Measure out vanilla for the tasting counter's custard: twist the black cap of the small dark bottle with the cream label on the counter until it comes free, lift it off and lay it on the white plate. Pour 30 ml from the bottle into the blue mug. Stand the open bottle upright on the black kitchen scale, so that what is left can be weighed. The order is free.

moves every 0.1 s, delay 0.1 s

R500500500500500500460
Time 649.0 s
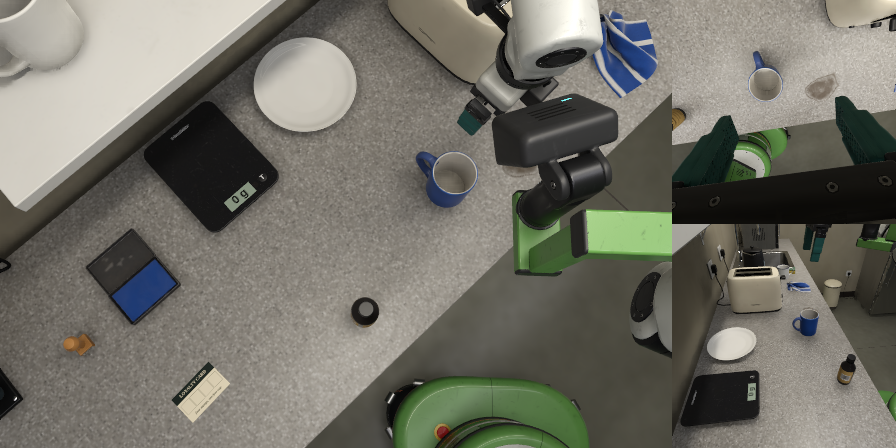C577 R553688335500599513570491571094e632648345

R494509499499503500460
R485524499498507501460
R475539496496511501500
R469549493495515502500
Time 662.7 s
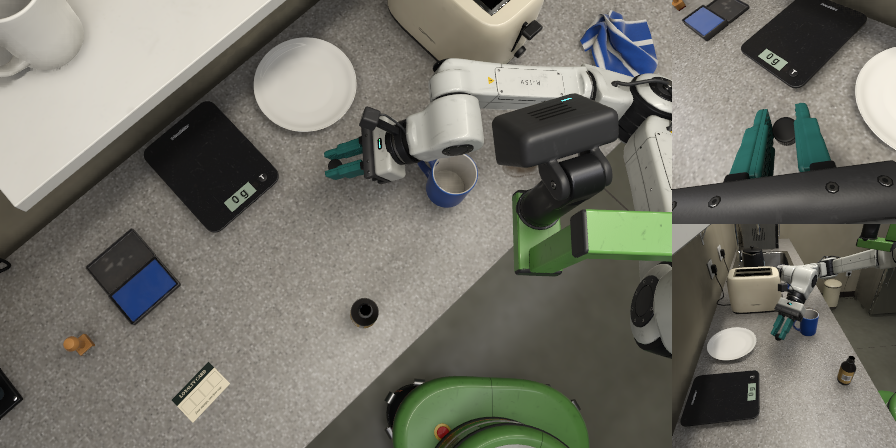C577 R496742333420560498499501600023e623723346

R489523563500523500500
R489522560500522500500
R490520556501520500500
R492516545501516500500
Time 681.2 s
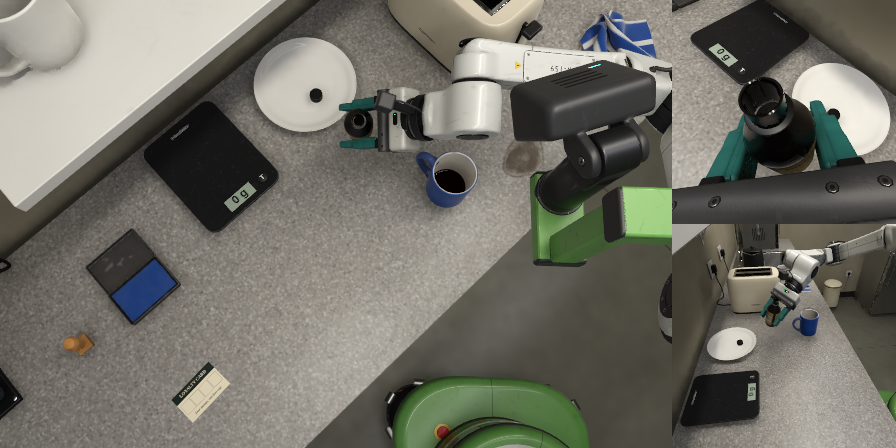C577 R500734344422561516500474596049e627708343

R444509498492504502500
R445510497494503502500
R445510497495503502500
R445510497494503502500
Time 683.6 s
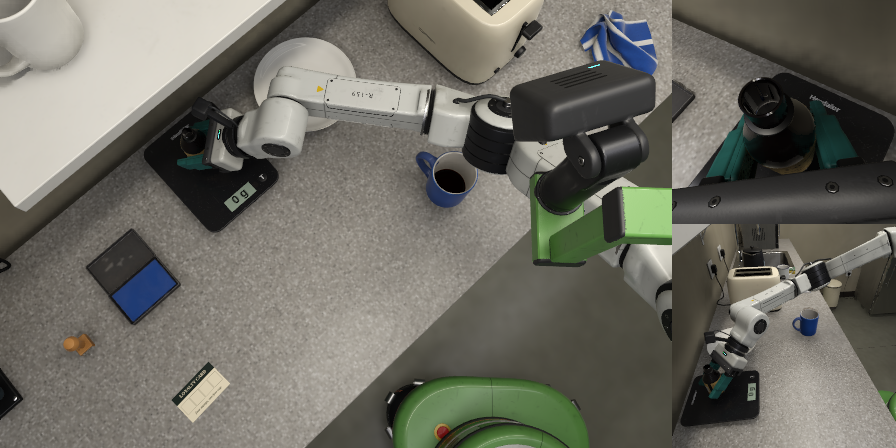C577 R432753341421560509512500599049e560709330

R501511499
R500510500
R500508500
R500506500500500500516
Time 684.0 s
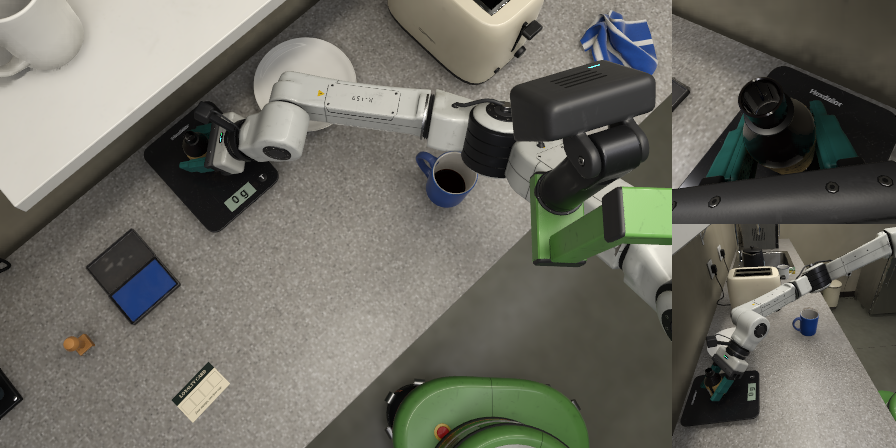C577 R432757341421560509511500599049e560711329

hold
hold
hold
hold
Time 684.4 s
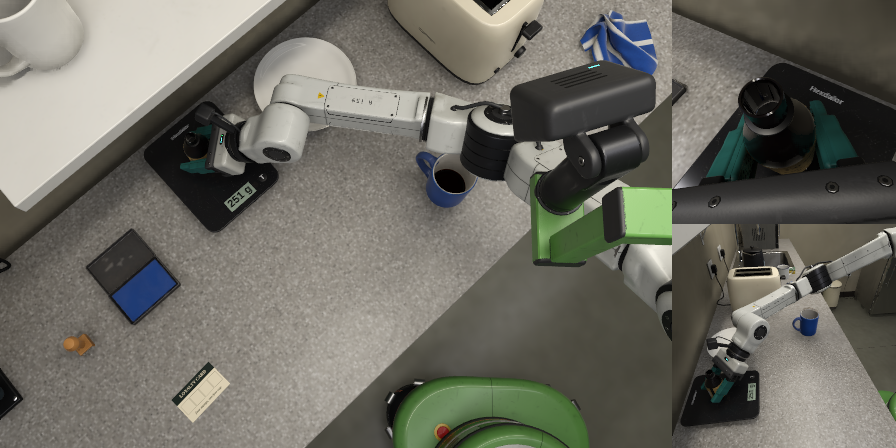C577 R431758341421560509511500599049e560711329

hold
hold
hold
R506490499500500500519
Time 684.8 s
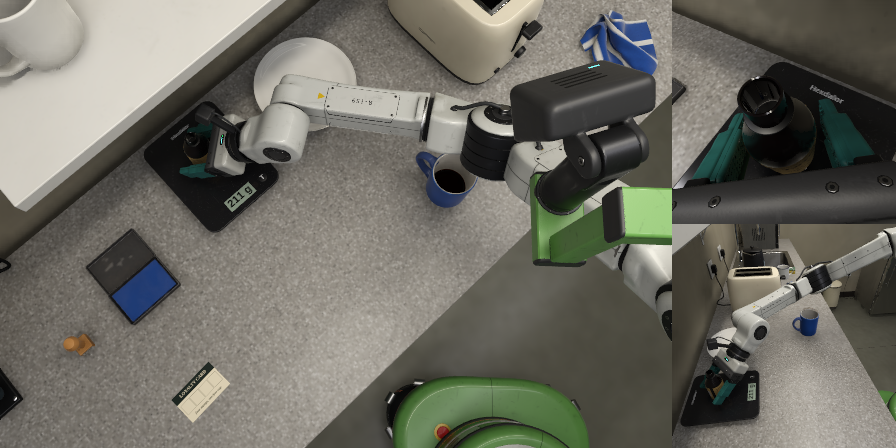C577 R432758341421560509511500599065e560711329

R513479498
R519469499
R523466497
R527462497
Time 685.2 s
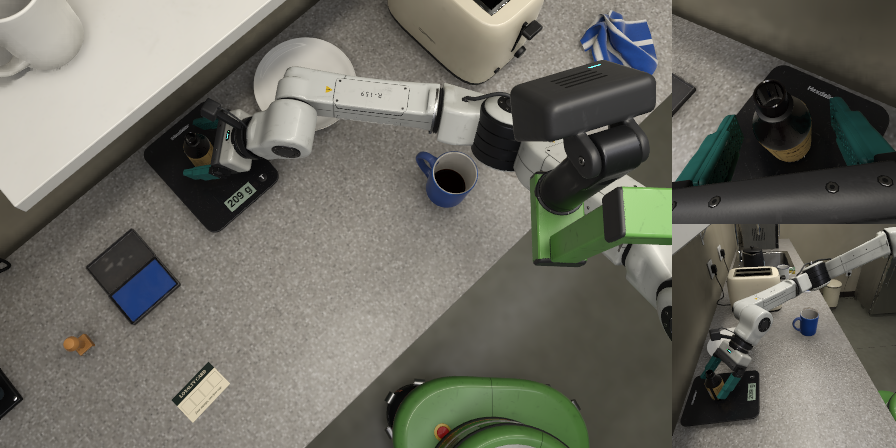C577 R435753341421560509512500599084e565710333

R530461496
R530463496
R529466496
R525471497
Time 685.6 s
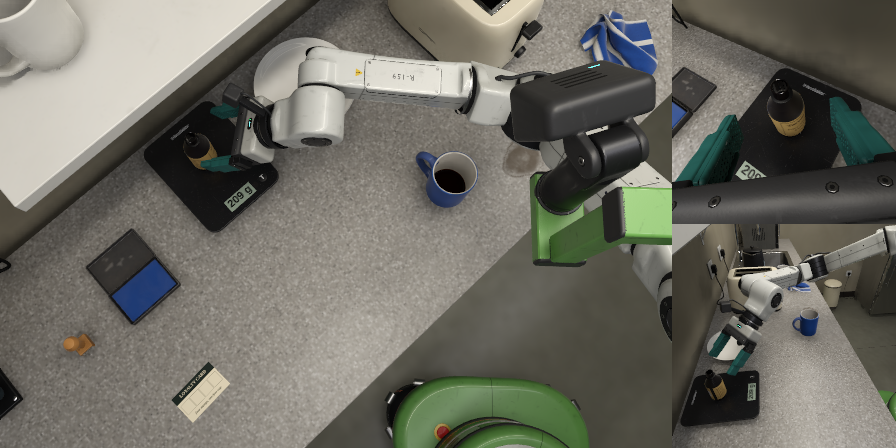C577 R448735339421560510512500599084e577708340

R519477497
R511487498e509493506
R504495499
hold
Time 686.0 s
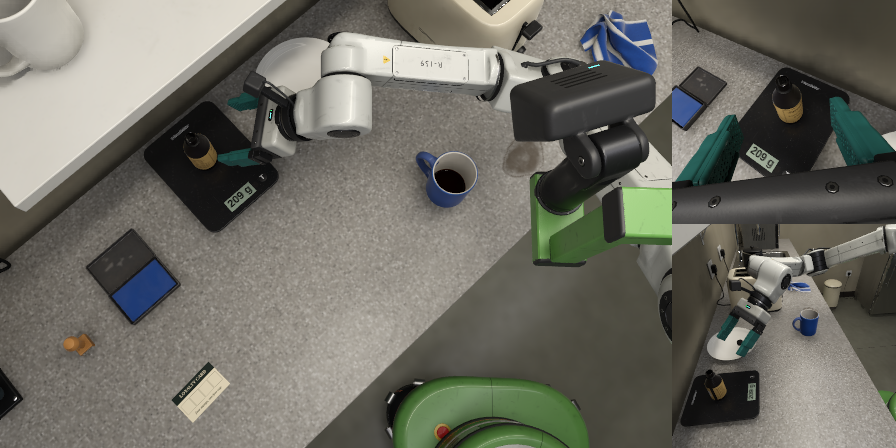C577 R456726338421560509512500599084e584705344

hold
hold
R500499500
hold
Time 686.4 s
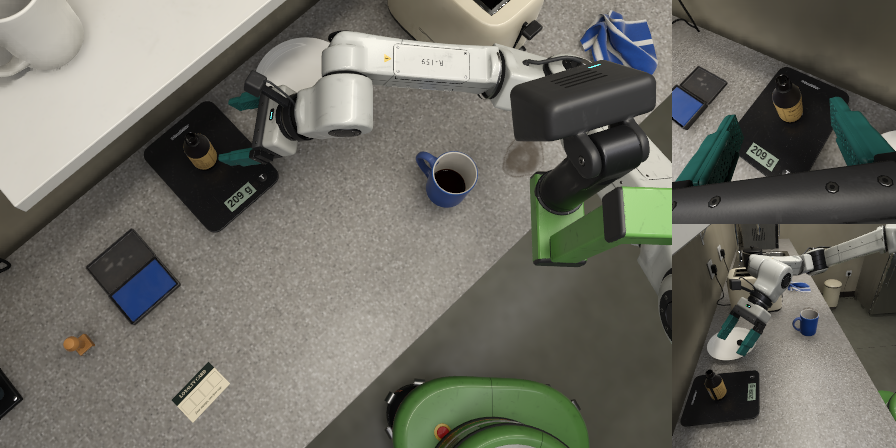C577 R457726338421560509512500599084e584704344

hold
hold
hold
hold
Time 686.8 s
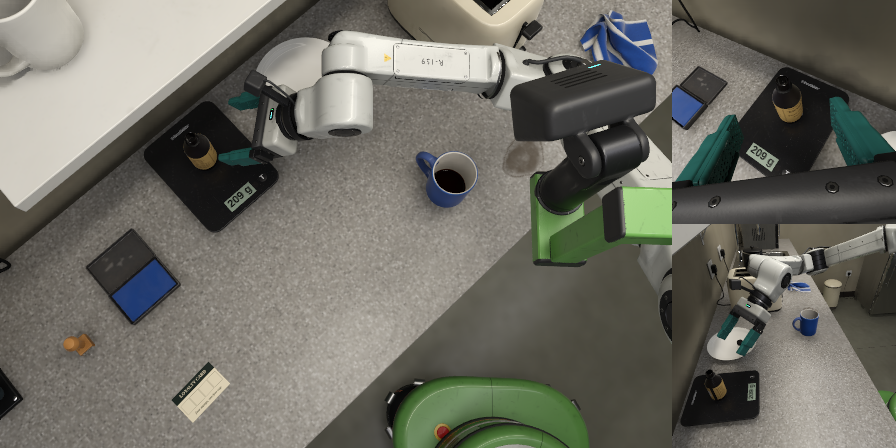C577 R457726338421560509511500599084e584704344

hold
hold
hold
hold
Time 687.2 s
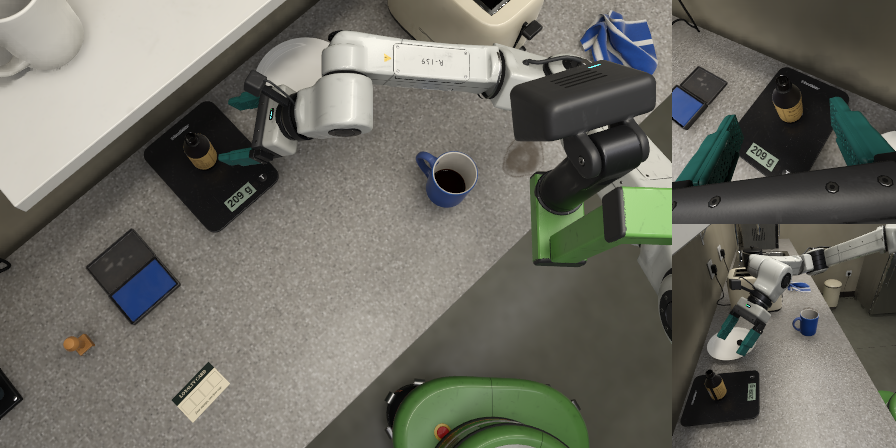C577 R456726338421560509511500599084e584704344

hold
hold
hold
hold
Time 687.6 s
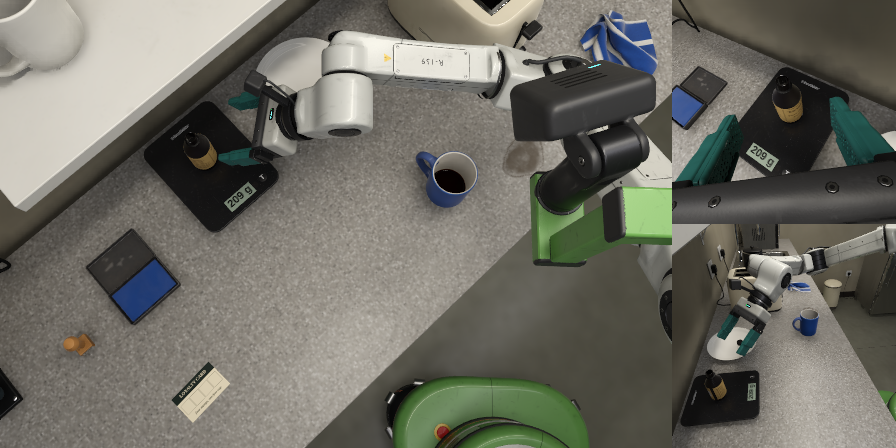C577 R456726338421560509511500599084e584704344

done
